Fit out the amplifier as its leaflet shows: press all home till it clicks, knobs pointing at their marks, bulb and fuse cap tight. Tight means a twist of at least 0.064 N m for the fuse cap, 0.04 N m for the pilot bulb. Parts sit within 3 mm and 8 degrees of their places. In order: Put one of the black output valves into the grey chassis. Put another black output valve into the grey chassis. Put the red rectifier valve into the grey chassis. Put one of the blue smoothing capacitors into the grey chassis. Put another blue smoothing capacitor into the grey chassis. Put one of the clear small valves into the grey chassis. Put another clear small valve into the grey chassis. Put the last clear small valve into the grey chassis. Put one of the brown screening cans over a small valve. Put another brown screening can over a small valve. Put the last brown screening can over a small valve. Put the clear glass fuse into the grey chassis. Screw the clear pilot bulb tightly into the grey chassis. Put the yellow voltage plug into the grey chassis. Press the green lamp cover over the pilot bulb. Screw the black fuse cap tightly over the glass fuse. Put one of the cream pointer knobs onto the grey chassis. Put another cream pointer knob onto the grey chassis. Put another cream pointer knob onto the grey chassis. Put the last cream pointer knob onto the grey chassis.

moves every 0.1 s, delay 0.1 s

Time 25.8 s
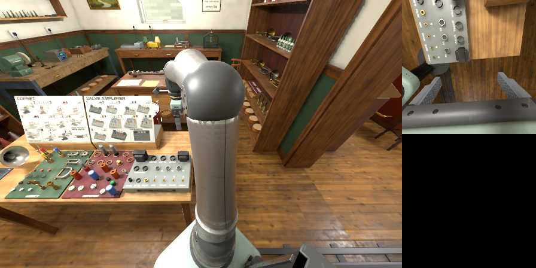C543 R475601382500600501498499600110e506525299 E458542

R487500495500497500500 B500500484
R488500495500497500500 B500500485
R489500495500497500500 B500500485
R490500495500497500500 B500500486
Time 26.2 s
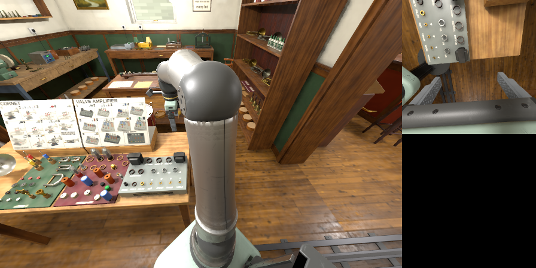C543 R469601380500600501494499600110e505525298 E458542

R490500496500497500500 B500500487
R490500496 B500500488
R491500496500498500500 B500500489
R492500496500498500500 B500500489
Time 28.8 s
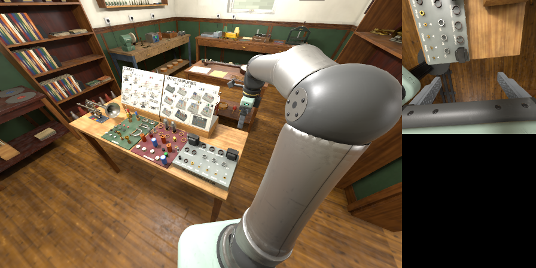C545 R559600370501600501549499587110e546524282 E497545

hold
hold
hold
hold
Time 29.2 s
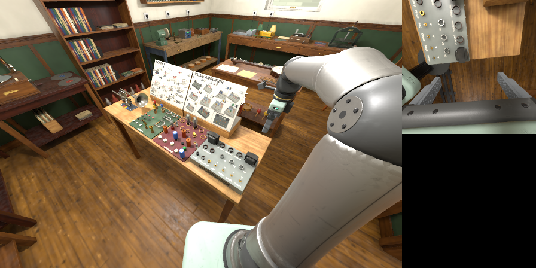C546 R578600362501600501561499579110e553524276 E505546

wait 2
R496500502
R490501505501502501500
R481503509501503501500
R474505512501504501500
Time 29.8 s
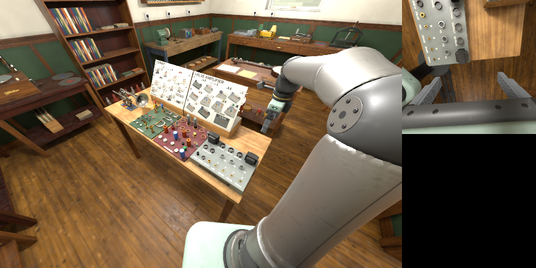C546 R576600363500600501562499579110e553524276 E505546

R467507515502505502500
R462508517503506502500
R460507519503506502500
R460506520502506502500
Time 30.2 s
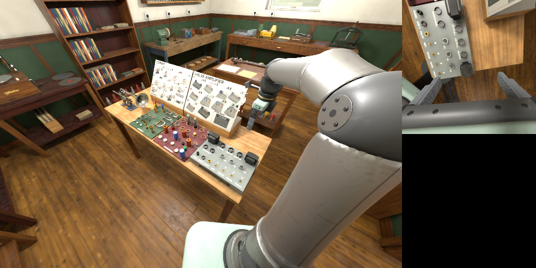C546 R562603369498600504568498574110e551524279 E505546

R461506520502506502500
R461506519503506502500
R461506519503506503500
R461506519503506503500
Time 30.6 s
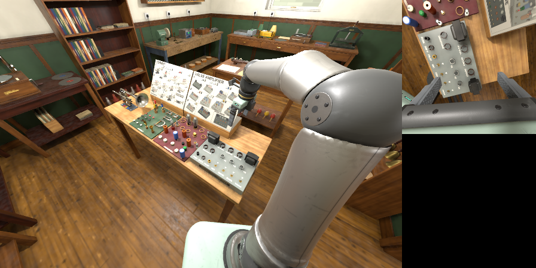C546 R544606378496600508574498567110e549526285 E505546

R461506520503506502500
R461506519503505502500
R461507519503505502500
R460507518503506502500
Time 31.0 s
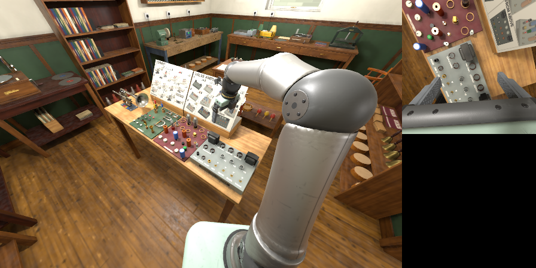C546 R527609386493599513580498560110e546529292 E505546

R460507519503506502500
R461508519503506503500
R461508519503506503500
R461507518502506502500
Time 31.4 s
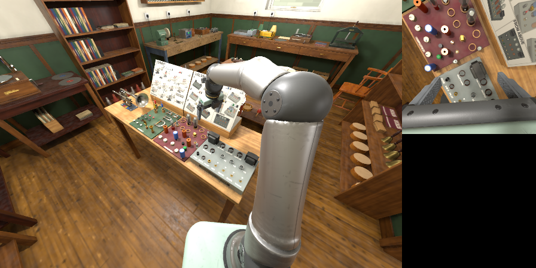C546 R509612394492598517585498552110e541533300 E505546

R465506517502505502500
R472506515502504502500
R481503510502503501500
R487502506502502501500
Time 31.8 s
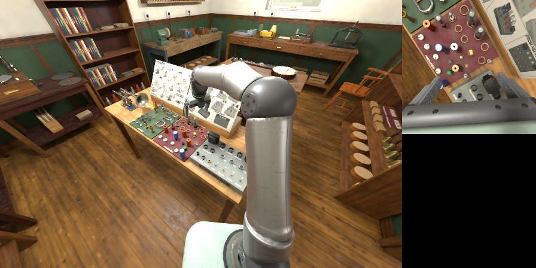C546 R494615402490597520589500545110e534538308 E505546

R493500503
R498500501500500500500
hold
hold
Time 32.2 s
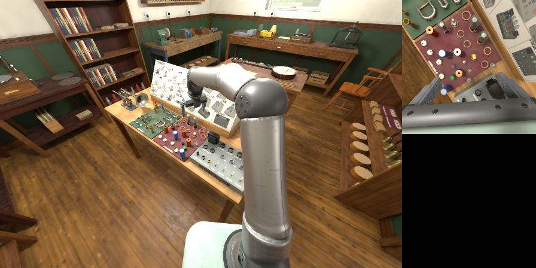C546 R490615404490597522590499543110e533539309 E505546

R500503504501500500460
R498506508501501500460
R495512515501502501460
R494516521502502501486
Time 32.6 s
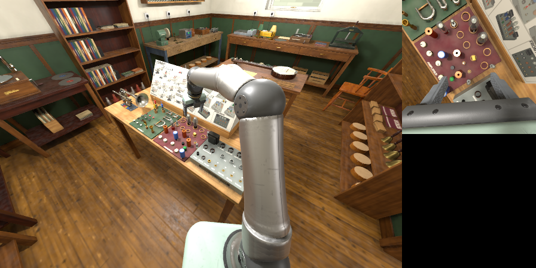C546 R490617405490597523590499543070e532540311 E505546

R494520527503502501500
R493522530504503501500
R492525532504503502500
R492525533504503502500
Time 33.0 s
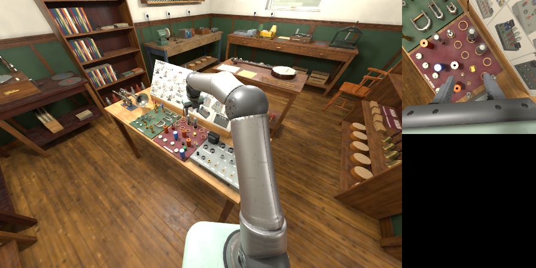C546 R487625416490596527592499539056e529548320 E505546

R492525534504503501500
R490525534504503501500
R489525534504503502500
R490524533504503502500
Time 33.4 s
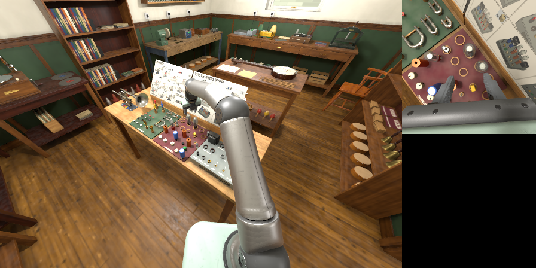C546 R483636431489594532594499535056e524562330 E505546

R491521529504503501500
R492518524504502501500
R495512516503502501500
R497507510
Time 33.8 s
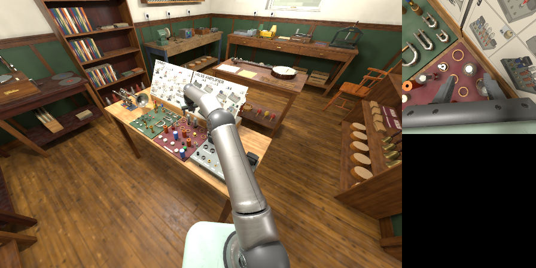C546 R479646444488592537595499531056e519579338 E505546

R499503505
hold
hold
hold
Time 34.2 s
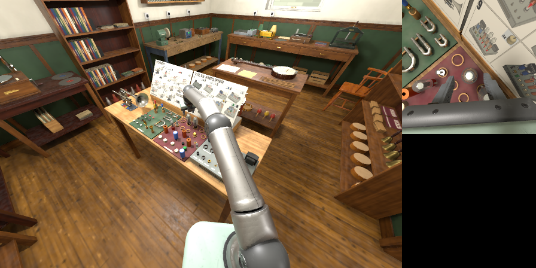C546 R478648447488592539595499530056e517584340 E505546

R500501500
R500503501
R499507502
R499511503
R499513504
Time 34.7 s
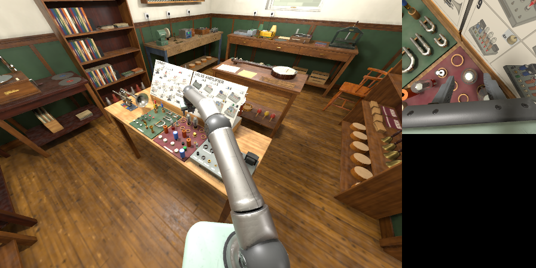C546 R478649447488592539595499530056e517585340 E505546

R499515505
R499517504
R499516503
R499513501
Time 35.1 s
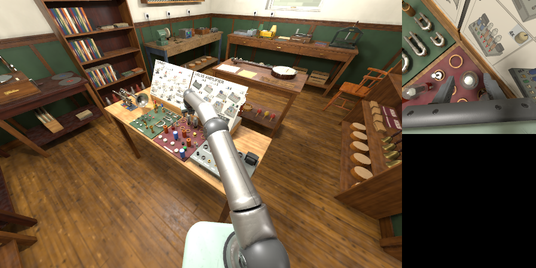C546 R478656449488592538595499530056e516592342 E505546

R499511500
R500508500
R500505500
R500502500
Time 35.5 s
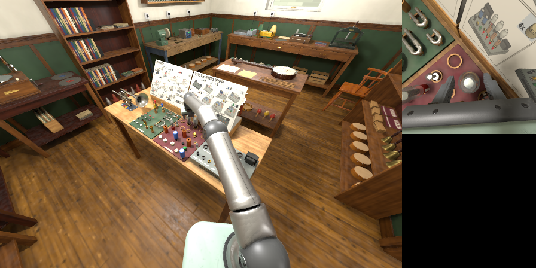C546 R477661449488592539595499530056e516594342 E505546

hold
hold
R500500500500500500492
hold
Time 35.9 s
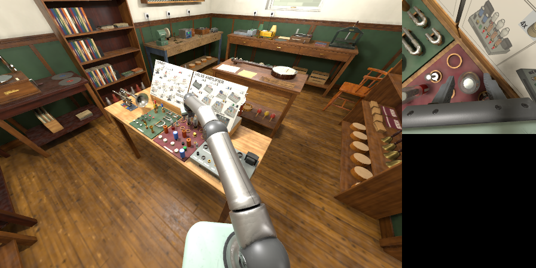C546 R477662449488592539595499530056e516595342 E505546

R500500500500500500492
hold
R500500500500500500492
hold
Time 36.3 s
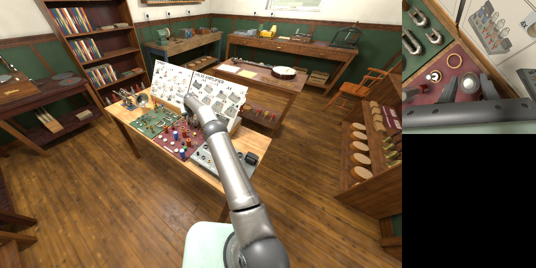C546 R477661449488591539595499530039e516595342 E505546

R500500500500500500492
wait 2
R500497500
R500494500
R500489499
R500484498
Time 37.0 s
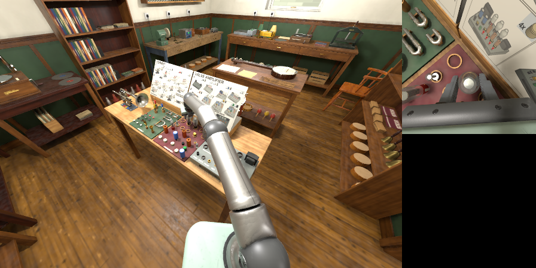C546 R477660449488592539595499530039e516594342 E505546

R501477496
R501471493
R500466488
R500463486
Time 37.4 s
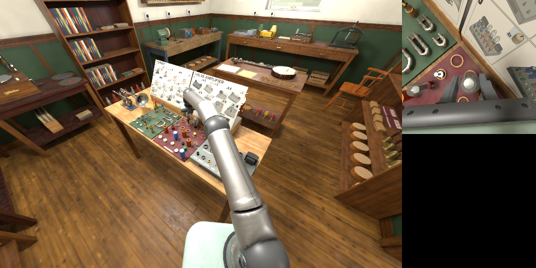C546 R478651447488591539595499530039e517586340 E505546

R502464483500501500500
R504467480500502500500
R509474477500505500500
R515482475499509500500
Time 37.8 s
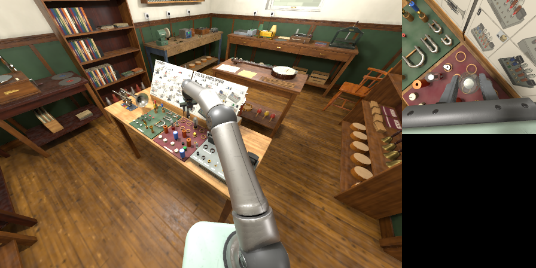C546 R478635440489591539596499529039e519569333 E505546

R520490472499512500500e509464476
R523494469500514500500
R525496468500515500500
R525497468499516500500
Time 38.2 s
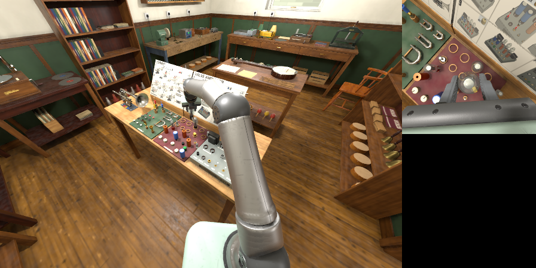C546 R487630428495591541599500512039e523553322 E505546

R525497469499516500500
R525497468500516499500
R526498468500516499500
R526498468499515500500
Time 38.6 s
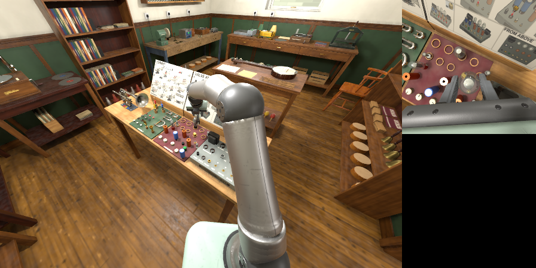C546 R498628414506591541599500487039e523541310 E505546

R525498468499515500500
R525497468500516500500
R525497468500516500500
R526498469499515500500
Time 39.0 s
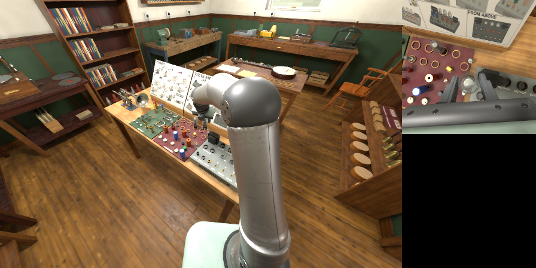C546 R510628399515591538593500464039e524533298 E505546

R528499471499515500500
R531500474499514499500
R536501477499512499500
R539502480500511500500
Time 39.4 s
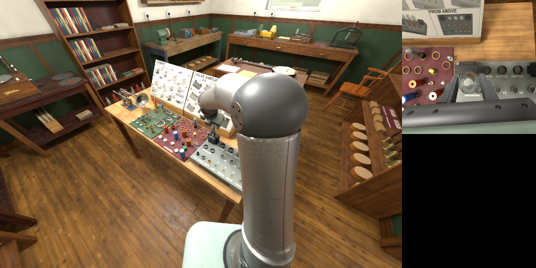C546 R523627386523591534583500444039e526529289 E505546

R540503483500511500500
R539504485500510500500
R533507487500509500500
R526511489500507500500
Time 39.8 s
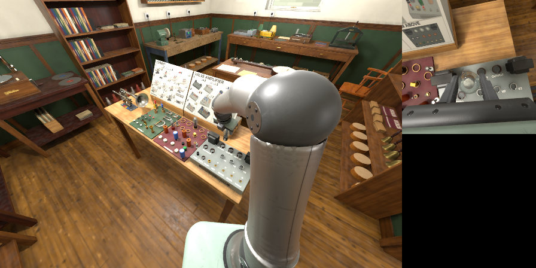C546 R540628379528591529572500431039e531526284 E505546

R517516493500504500500
R509521496500502499500
R503522498
R500519500
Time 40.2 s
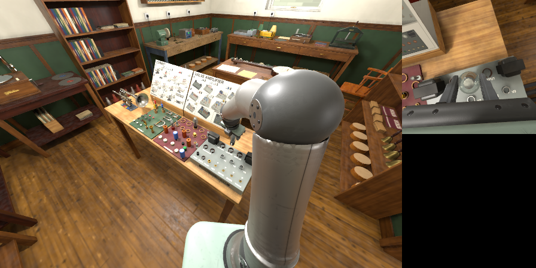C546 R548635375530591527567500426039e531527287 E505546

R500514500
R500508500
R500504499
R500501499
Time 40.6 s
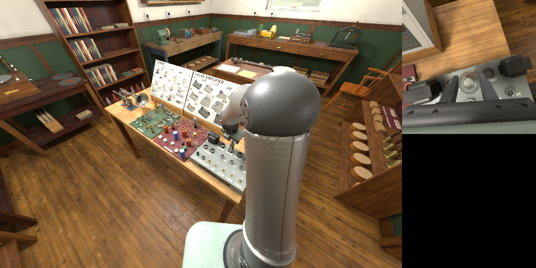C546 R549642375531591527567500426039e529528290 E505546

hold
hold
R500501501
R500502501499501501500
R500504501499502501500
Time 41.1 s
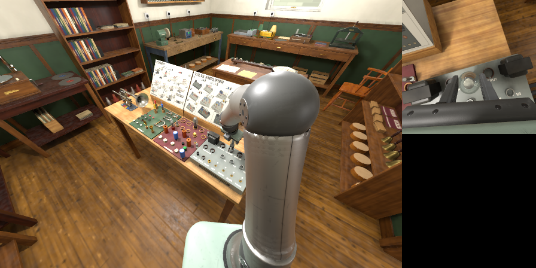C546 R549642375531591527567500426039e529529291 E505546

R501506500500503500500
R500507501500503500500
R500506501499503500500
R500504501
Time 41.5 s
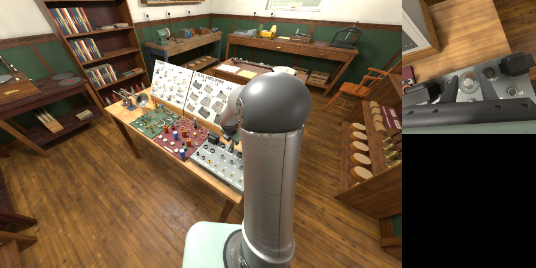C546 R549645375531592525564500423039e528530293 E505546

R500502500500501500500
R500501500500501500500
hold
hold
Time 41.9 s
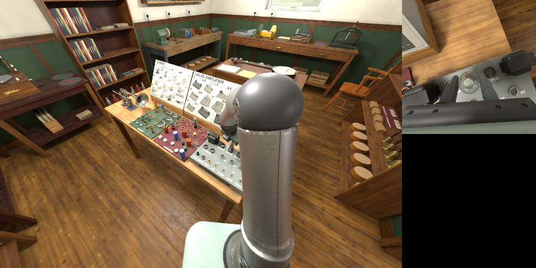C546 R549646375532592524562499422039e527531294 E505546

hold
R500500500
R500501500
R500502500
R500503500
R500504500
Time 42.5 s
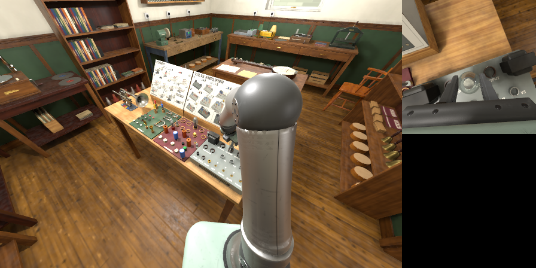C546 R549647376532592524562499422039e527531295 E505546

R500504500
R500504500
R500505500
R500506500
